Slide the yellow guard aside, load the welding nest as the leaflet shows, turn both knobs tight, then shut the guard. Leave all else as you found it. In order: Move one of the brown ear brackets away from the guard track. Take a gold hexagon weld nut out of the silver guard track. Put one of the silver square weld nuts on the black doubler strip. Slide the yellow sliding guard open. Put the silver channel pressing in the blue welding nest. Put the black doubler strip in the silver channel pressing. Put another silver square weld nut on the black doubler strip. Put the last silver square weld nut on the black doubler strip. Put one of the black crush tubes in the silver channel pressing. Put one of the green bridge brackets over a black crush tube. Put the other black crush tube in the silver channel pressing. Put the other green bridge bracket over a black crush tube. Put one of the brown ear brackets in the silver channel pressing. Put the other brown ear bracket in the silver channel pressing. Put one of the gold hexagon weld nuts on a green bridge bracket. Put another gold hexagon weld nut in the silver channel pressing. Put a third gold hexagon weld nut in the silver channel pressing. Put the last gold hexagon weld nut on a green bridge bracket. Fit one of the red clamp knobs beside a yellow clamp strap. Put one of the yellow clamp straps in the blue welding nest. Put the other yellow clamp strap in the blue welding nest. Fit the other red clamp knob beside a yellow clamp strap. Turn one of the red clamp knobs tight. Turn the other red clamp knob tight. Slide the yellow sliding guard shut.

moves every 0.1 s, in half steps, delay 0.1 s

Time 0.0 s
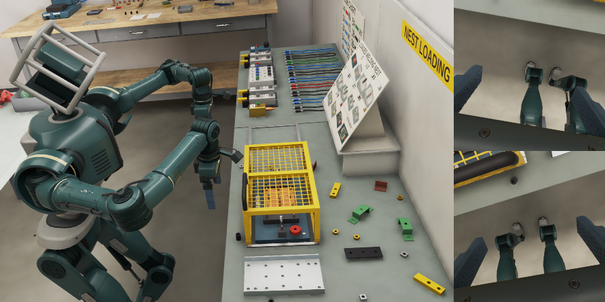C532 R471699505500600500488500401110e428658445 L464696589500600500488500401110e431659654

hold
R498498494 L508496506500500496500
R492496486 L518490516500502490500
R486492474 L534482530500502480500
R479490462 L547476543500504472500
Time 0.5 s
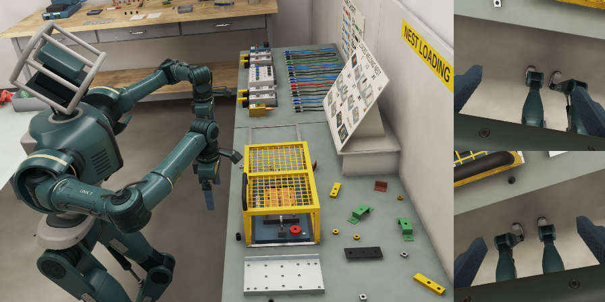C532 R470699504500600500488500401110e427658443 L465695590503600500487500401110e430659655

R477488456 L555472549500504468500
R475488456 L557472551500504468500
R475488458 L559470551500504466500
R477488456 L559470551500504466500
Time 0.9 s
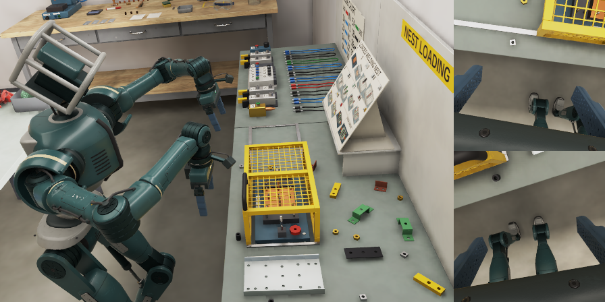C532 R465697494500600500488500401110e422658436 L477689601527596500485504401110e424659660

R479486454 L559468549500504466500
R479486452 L559470547500504468500
R479486452 L557470549500504468500
R477488454 L555468551500504466500
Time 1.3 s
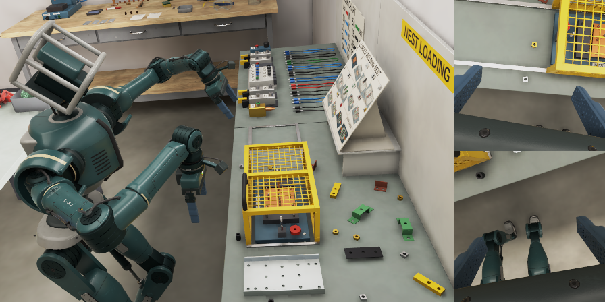C532 R461694484500600500488500401110e415657429 L490682611549587499483508402110e417660665

R477488454 L555468553500504466500
R477488454 L557468551500504466500
R479488454 L557468549500504466500
R477488454 L555466549500504466500
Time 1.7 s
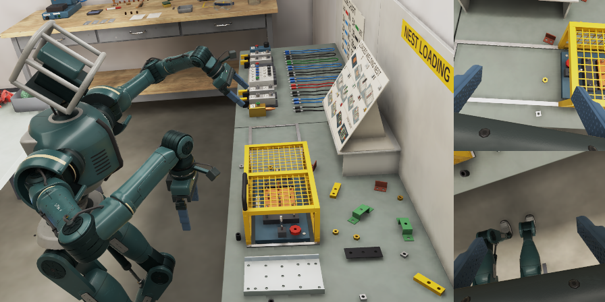C532 R456691475500600500488500401110e407658423 L501676622568573497482513402110e411662669

R477486454 L555464551500504466500
R477484456 L555462549500504466500
R477486456 L553462551500504466500
R477488454 L553466551500504468500
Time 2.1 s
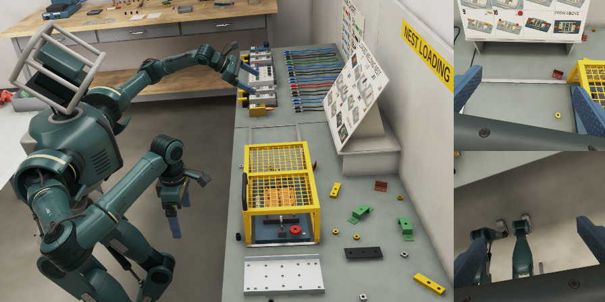C532 R452689466500600500488500401110e400658418 L511669631582557495483517403110e406663671

R481488458 L545470545500502472500
R486490468 L536476532498502478500
R492496480e482494494 L522484520498502484500
Le496494500
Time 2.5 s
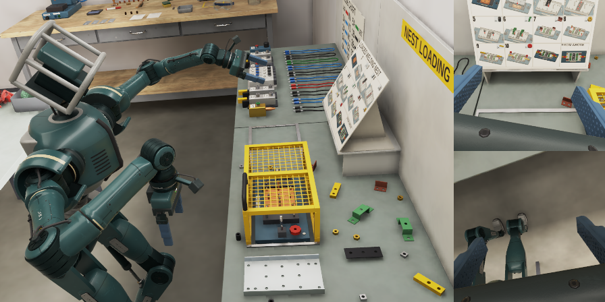C532 R447686457500600500488500401110e393658414 L521662641592539493484520403110e405664671

hold
L500500498
hold
hold
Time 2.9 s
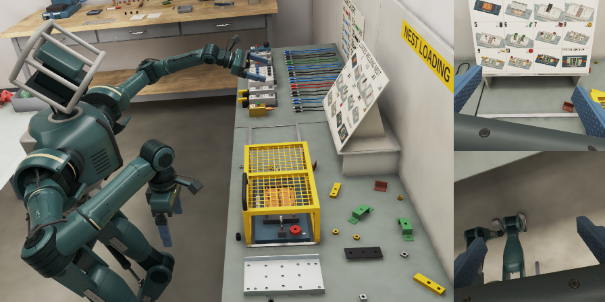C532 R447686457500600500488500401110e391657414 L522662641593537493484521403110e404663672

B501500500
B508500500
B520500500
L504502500 B534500500
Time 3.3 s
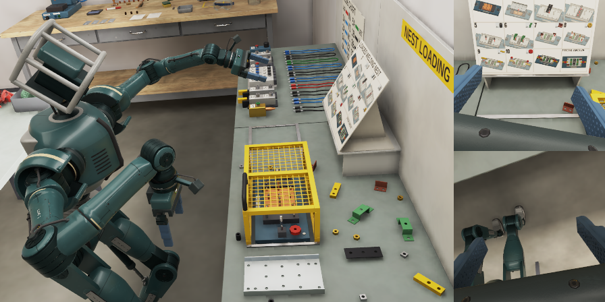C532 R449686457500600500488500401110e392657414 L523662641593537493484520403110e405663672

B546500501
B555500501
B562500501
B565500501
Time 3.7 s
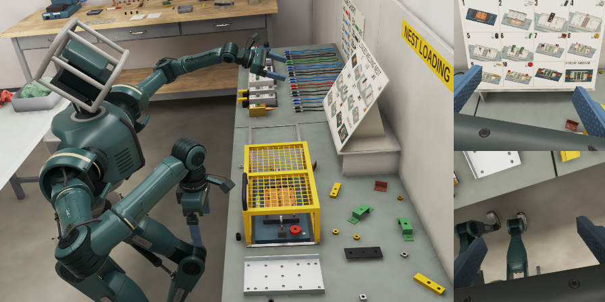C532 R469686454500600500488500401110e410657412 L543662639593537493485520403110e422663670

B565500501
B562500500
B556500500
B547500501
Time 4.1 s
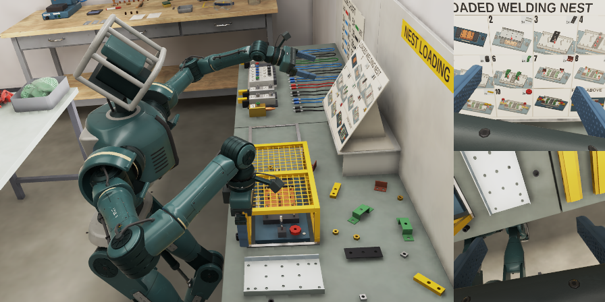C532 R496686451500600500488500401110e437657408 L570662636593537493485520403110e449663666

B536500501
B523500500
hold
hold
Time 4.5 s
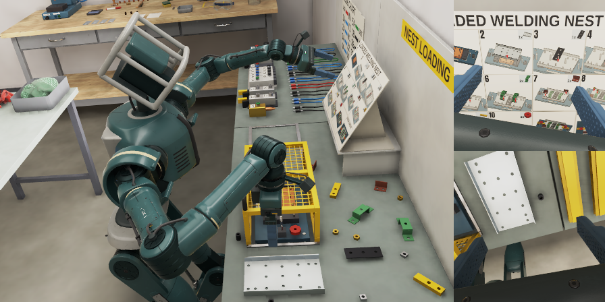C532 R510686450500600500488500401110e453657407 L584662635593537493485520403110e465663664

hold
L498514500500500506500 B501500500
L500532498502500516500
L498552496504500526500
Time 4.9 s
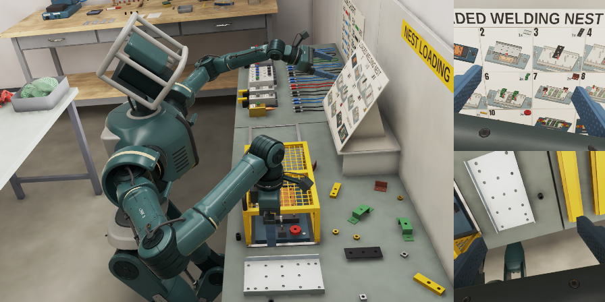C532 R509686450500600500488500401110e453657406 L582663635592538493485520403110e465663664

L496562496503500532500
L494566498503500534500
L494564498501500534500
L494554498501500528500
